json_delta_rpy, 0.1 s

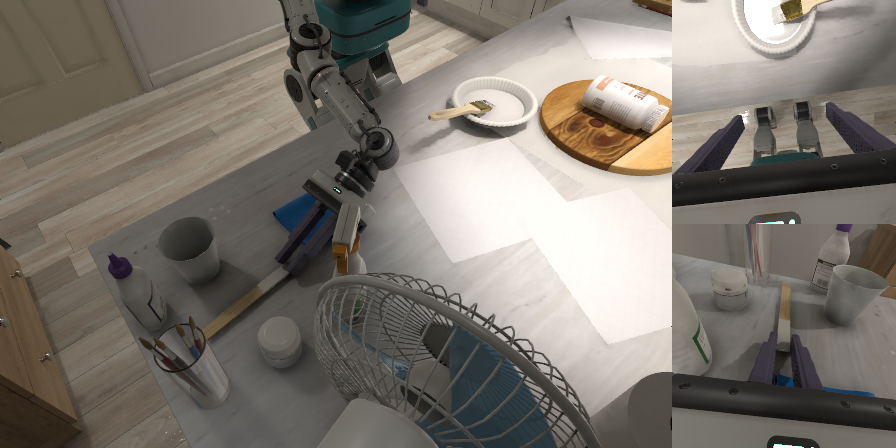R 634 -674 21, 8 -89 -45, -100 -10 0, 21. L 371 -40 223, 0 0 -100, 0 -100 0, 128. Camera 1054 -862 658, -52 37 -77, 61 79 -4

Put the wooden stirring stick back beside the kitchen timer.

{"right": {"position": {"x": -0.1, "y": 0.0, "z": -1.8}, "grip": 0.00}}
